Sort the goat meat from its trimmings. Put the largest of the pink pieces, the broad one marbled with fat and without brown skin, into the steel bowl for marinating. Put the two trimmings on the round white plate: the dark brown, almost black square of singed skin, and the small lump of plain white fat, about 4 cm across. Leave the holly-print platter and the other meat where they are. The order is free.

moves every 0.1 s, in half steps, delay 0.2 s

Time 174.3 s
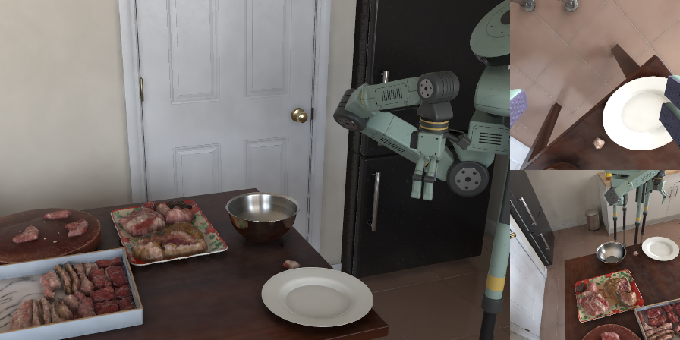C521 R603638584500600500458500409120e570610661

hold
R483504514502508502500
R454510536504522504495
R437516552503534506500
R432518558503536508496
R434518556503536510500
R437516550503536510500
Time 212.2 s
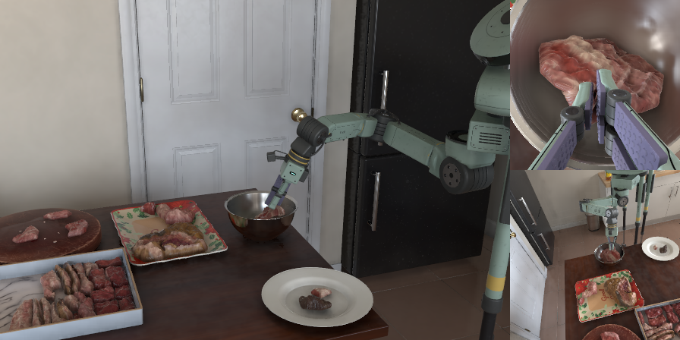C521 R517684661457590501503500600003e603641726

R515528495500500498540
R506512499500500498540
R500504502500500498534
hold
hold
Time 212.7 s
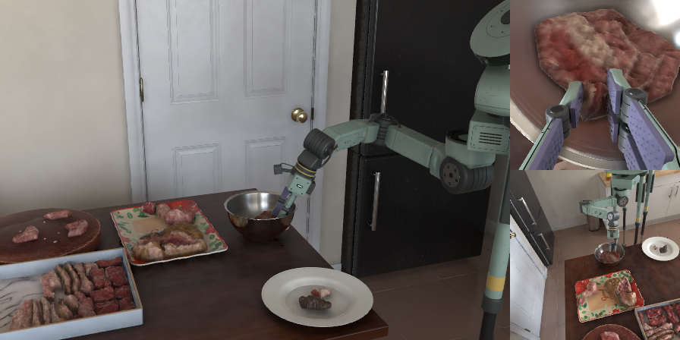C521 R520690659457590501502500600029e605643727

hold
hold
R500500500
hold
hold
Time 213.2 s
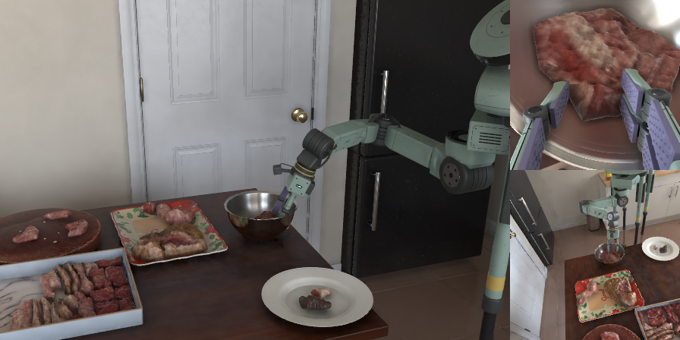C521 R520690660458591501503500600051e604643727

R500470502
R502436502500500500517
R514414499
R528408497500500500540
R543410496500500500540
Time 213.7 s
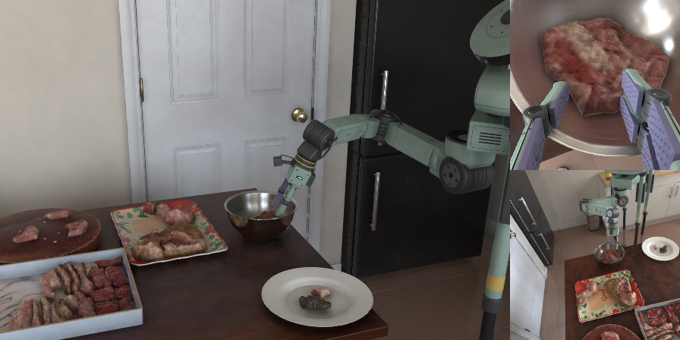C521 R521679660458591501503500600055e605637727

R551412497500500500540
R549430497500500500540
R540446498500500498540
R524472498500500498533
hold
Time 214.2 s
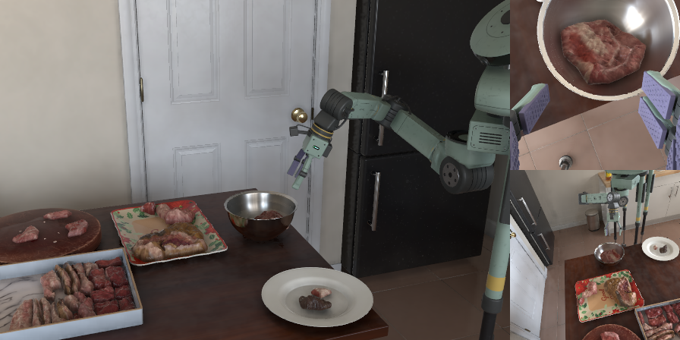C521 R533658659457590501503500600096e611627728

R500500500
hold
hold
hold
hold
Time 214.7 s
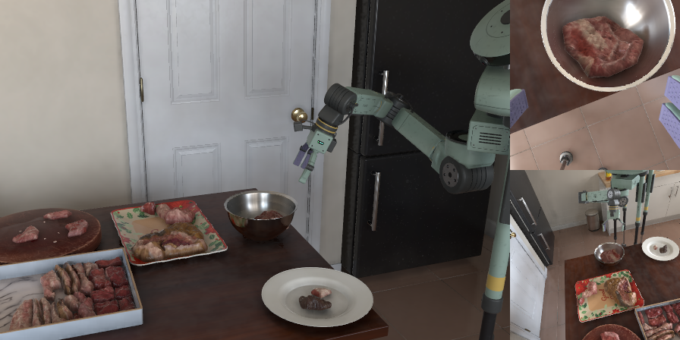C521 R534657659458591501503500600120e612626728

hold
hold
hold
hold
hold
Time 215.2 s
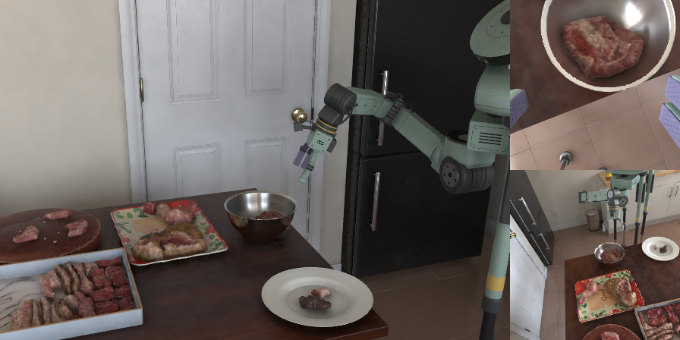C521 R534657659458591501503500600120e612626728

hold
hold
hold
hold
hold
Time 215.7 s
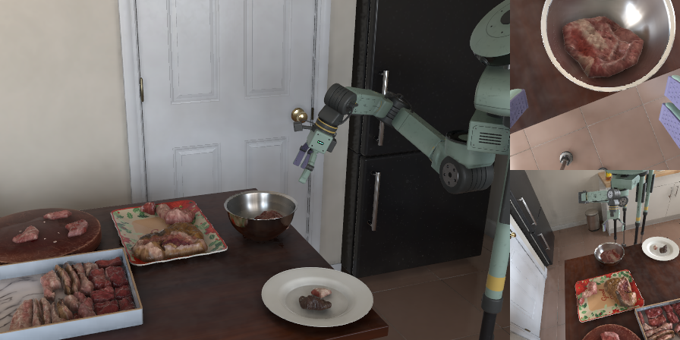C521 R534657659458591501503500600120e612626728

done
